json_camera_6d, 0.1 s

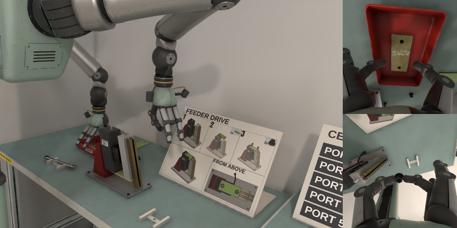R -33 52 1010, -6 96 28, 58 26 -77, 14, tips 0 -18 130, 23 79 145, 0 14 131, -23 78 145. L -339 132 1468, -5 96 28, 65 -18 73, 56, tips 0 37 134, 23 -102 130, 0 -36 136, -23 -99 132. Base. Camera 598, 6 -96 -28
{"right": {"position": [-0.033, 0.052, 1.010], "rotation": [0.811, -0.121, 0.573, 0.583, 0.259, -0.770], "gripper": 0.014, "thumb": [0.000, -0.018, 0.130], "index": [0.023, 0.079, 0.145], "middle": [0.000, 0.014, 0.131], "ring": [-0.023, 0.078, 0.145]}, "left": {"position": [-0.339, 0.132, 1.468], "rotation": [-0.754, -0.224, 0.617, 0.655, -0.179, 0.734], "gripper": 0.056, "thumb": [0.000, 0.037, 0.134], "index": [0.023, -0.102, 0.130], "middle": [0.000, -0.036, 0.136], "ring": [-0.023, -0.099, 0.132]}, "base": [0.000, 0.000, 0.000]}

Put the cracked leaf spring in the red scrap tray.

{"right": {"position": [-0.034, 0.052, 1.010], "rotation": [0.811, -0.121, 0.573, 0.583, 0.259, -0.770], "gripper": 0.000, "thumb": [0.000, -0.011, 0.126], "index": [0.023, 0.080, 0.145], "middle": [0.000, 0.004, 0.126], "ring": [-0.023, 0.078, 0.145]}, "left": {"position": [-0.339, 0.120, 1.465], "rotation": [-0.754, -0.225, 0.617, 0.654, -0.179, 0.735], "gripper": 0.056, "thumb": [0.000, 0.037, 0.135], "index": [0.023, -0.102, 0.129], "middle": [0.000, -0.036, 0.136], "ring": [-0.023, -0.103, 0.128]}, "base": [0.000, 0.000, 0.000]}
